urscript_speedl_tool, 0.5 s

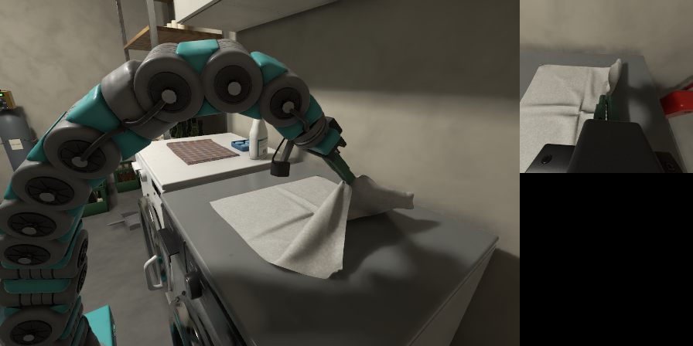R 176 174 435, 65 68 35, 47 0 -88, 2. Camera 1155, 1 37 93, 100 -2 0

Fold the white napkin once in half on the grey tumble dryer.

speedl(in_tool([0.020, -0.187, -0.032, 0.02, -0.05, -0.03]), a=5)
rq_move(252)
